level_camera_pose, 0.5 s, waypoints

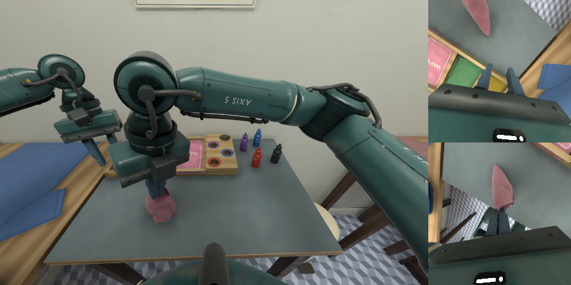R -116 251 170, -19 98 -4, 73 17 67, 2. L -278 267 280, 11 98 -15, -91 4 -41, 32. Base. Head 0 37. Camera 400, 0 60 80, 100 0 0
R471563293481598496573517567002 L430567320511598485409504459032 B500500500 E500500

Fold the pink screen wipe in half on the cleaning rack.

R478556297489599495563511577000 L433566320523594474425500434037
